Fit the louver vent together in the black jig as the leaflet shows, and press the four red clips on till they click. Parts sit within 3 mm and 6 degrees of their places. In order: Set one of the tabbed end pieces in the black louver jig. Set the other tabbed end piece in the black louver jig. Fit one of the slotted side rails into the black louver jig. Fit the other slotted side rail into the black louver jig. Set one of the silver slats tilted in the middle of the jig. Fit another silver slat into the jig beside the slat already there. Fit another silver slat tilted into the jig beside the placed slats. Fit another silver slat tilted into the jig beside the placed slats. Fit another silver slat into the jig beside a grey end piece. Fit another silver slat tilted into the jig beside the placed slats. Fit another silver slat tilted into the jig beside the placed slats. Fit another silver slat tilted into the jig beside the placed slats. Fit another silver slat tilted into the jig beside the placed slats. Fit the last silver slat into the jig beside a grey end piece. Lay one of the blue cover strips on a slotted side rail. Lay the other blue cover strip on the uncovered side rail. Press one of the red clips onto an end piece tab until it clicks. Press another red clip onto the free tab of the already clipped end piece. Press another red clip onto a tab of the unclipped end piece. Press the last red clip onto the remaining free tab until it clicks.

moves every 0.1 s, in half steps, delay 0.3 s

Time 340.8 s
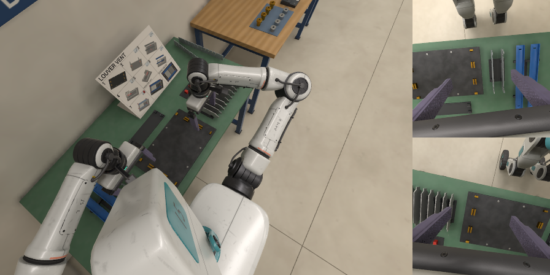C567 R484678347500600500452500412128e557627341 L429665280500600500452500412128e417601206

hold
B500500498
B500500493
B500500487
B500500480
B500500474
R502500501 B500500467
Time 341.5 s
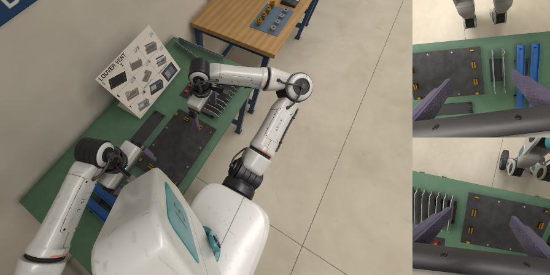C567 R485678347500600500451500413128e558627341 L430665281500600500450500413128e417601207

L502500501 B500500461
B500500456
B500500451
R501500498 B500500445
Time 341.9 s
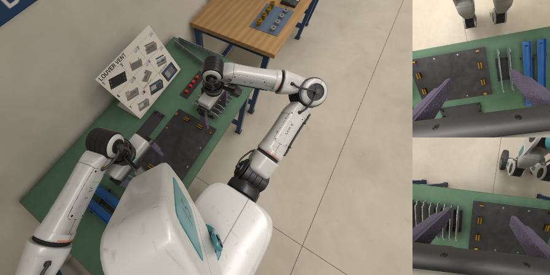C567 R497678348500600500443500418128e567628336 L435665287500600500443500418128e416601214

B500500440
B500500436
R502500501 B500500432
B500500428
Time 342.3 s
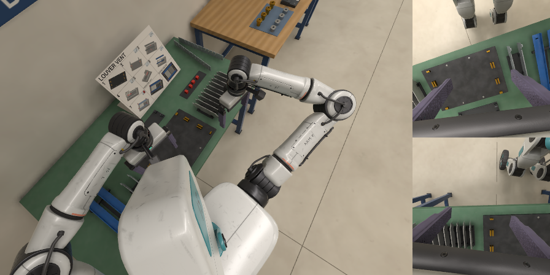C567 R517678347500600500431500428128e584628325 L447665297500600500431500428128e416601227

L502500501 B500500425
B500500423
B500500421
B500500419
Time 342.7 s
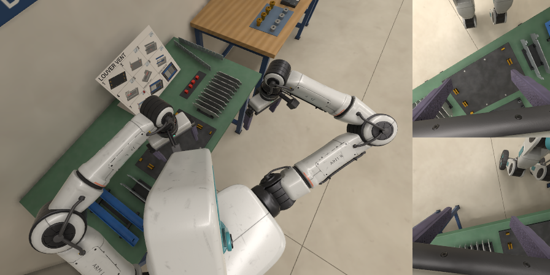C567 R544678341500600500417500445128e604628305 L465665307500600500417500445128e419601244

B500500417
B500500417
B500500418
B500500418
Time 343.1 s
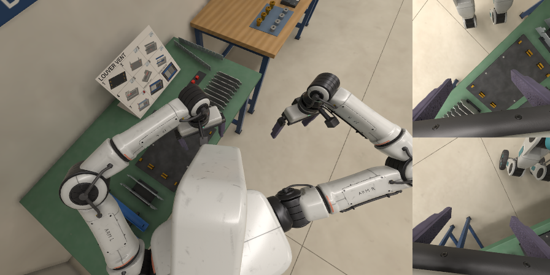C567 R572678326499600500406500467128e622628277 L487665313500600500406500467128e427601264

B500500419
B500500421
B500500423
B500500425
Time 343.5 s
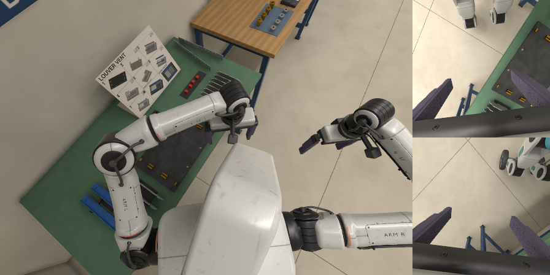C567 R597678305500600500400500492128e632628245 L511665314500600500400500492128e441601281

B500500428
B500500432
B500500436
B500500441
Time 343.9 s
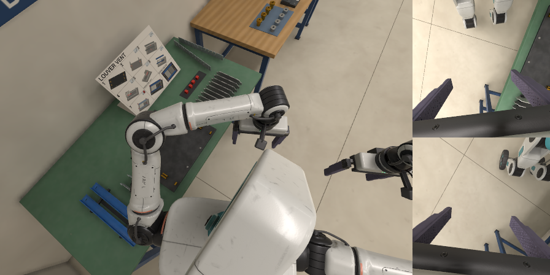C567 R614678280500600501401500516128e634628212 L533665309500600500401500516128e457601294

B500500445
L499500502 B500500450
B500500456
R499500502 B500500462
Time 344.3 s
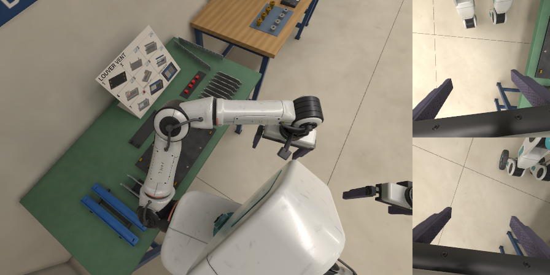C567 R623678257500600501406500534128e629628186 L549665301500600500406500534128e472601301

B500500468
B500500474
B500500480
L497500501 B500500487
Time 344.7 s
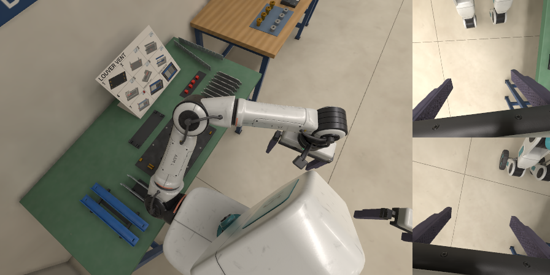C567 R627678241500600501411500546128e623628169 L559665294500600500411500547128e484601305

R499500502 B500500494
B502500499
B509500500
B517500500
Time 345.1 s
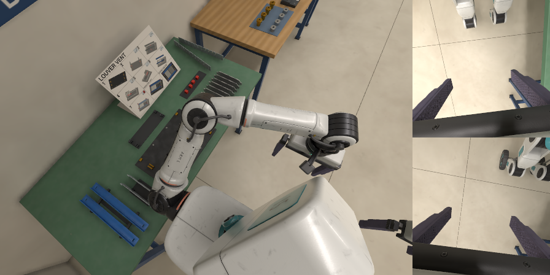C567 R627678234500600501414500551128e620628161 L563665291500600500414500551128e489601306

B526500500
B534500500
B541500500
B548500500
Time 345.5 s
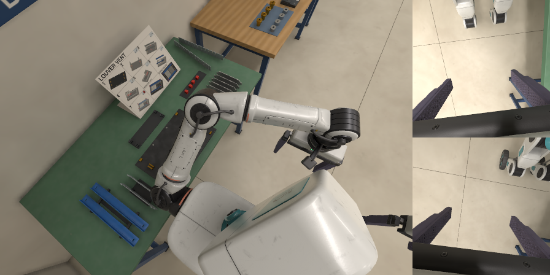C567 R630678238500600501414500551128e621627164 L565665295500600500414500551128e491601309

B554500500
B558500500
B562500500
B565500500
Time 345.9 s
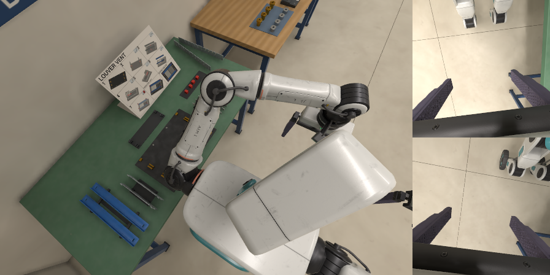C567 R640678255500600501414500551128e630627179 L575665312500600500414500551128e500601324

B567500500
B569500500
B569500500
B567500500
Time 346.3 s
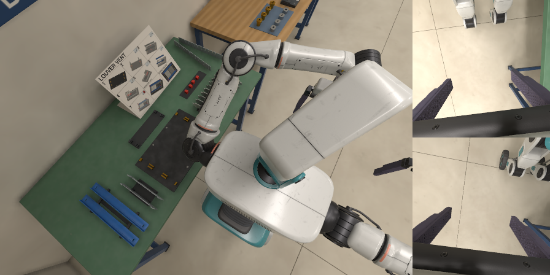C567 R654678279500600500414500551128e645627203 L590665336500600500414500551128e514601348

B564500500
B561500500
B558500500
B553500500
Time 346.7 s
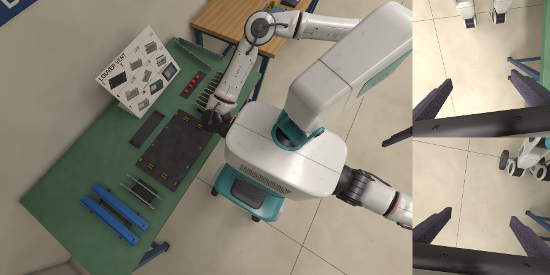C567 R670678305500600500414500551128e660627229 L605665362500600500414500551128e530601374

B546500500
B539500500
B532500500
B524500500
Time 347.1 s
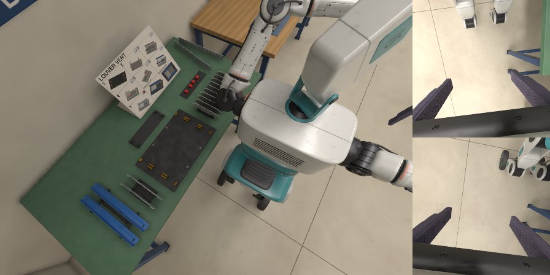C567 R683678327500600500414500551128e674627251 L618665384500600500414500551128e543601396

B516500500
B508500500
B502500502
B499500506
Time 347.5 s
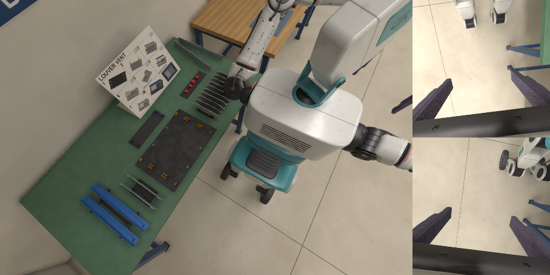C567 R690678338500600500414500551128e681627264 L625665395500600500414500551128e551601409

B499500512
B500500518
B501500524
B501500529
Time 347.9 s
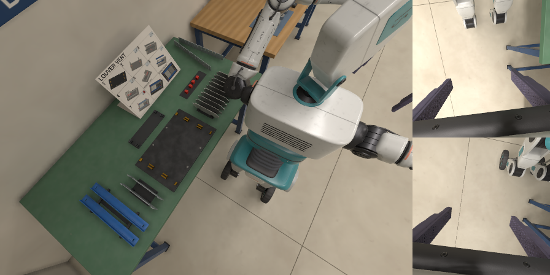C567 R690678340500600500413500550128e683627267 L624665396500600500413500550128e551601410

R499500502 B500500535
B500500540
L499500502 B500500545
L499500502 B500500549
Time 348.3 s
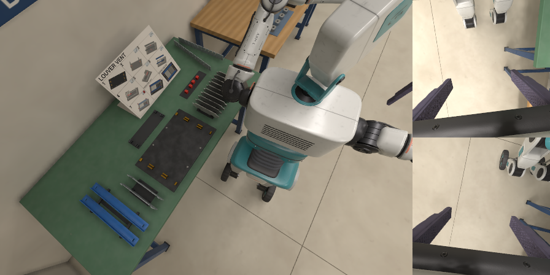C567 R688678350500600500410500543128e686627275 L619665401500600500410500543128e545601409

B500500554
B500500559
R499500502 B500500563
B500500566
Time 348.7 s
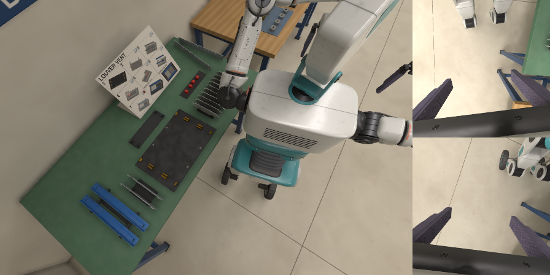C567 R683678368500600500404500530128e692627293 L607665408500600500404500530128e534601406

B500500569
B500500573
B500500576
B500500578
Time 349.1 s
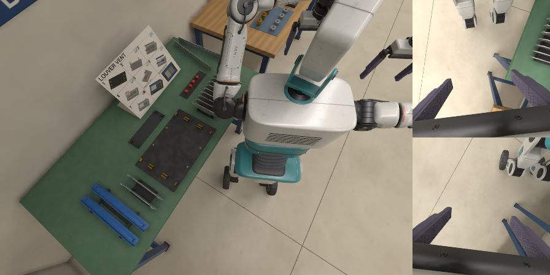C567 R672678391500600500401500510128e696627318 L590665415500600500401500510128e519601399

L498500499 B500500579
B500500581
B500500582
R499500502 B500500583
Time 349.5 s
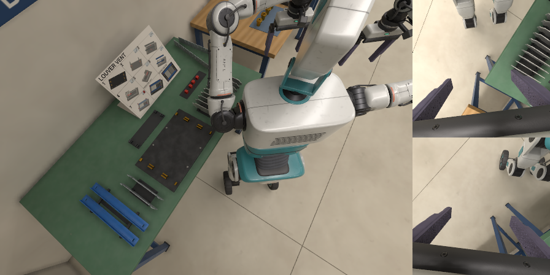C567 R654678415500600500401500486128e694627349 L568665419500600500401500486128e503601386

B500500584
B500500584
B500500583
B500500582
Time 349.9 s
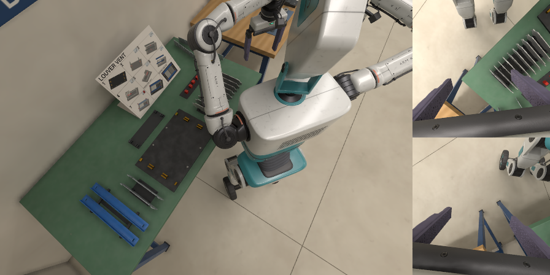C567 R628678435500600500408500461128e684627381 L544665417500600500408500462128e489601369

B500500581
B500500579
B500500577
B500500575
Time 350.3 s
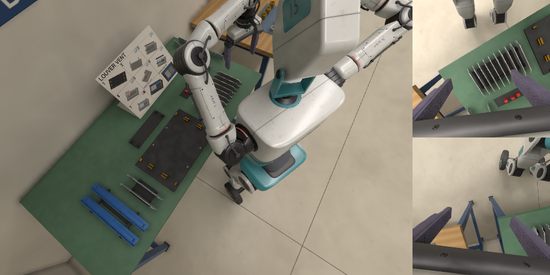C567 R598678448500600500421500439128e666627410 L521665409500600500421500439128e481601348

B500500572
B500500568
B500500565
B500500562
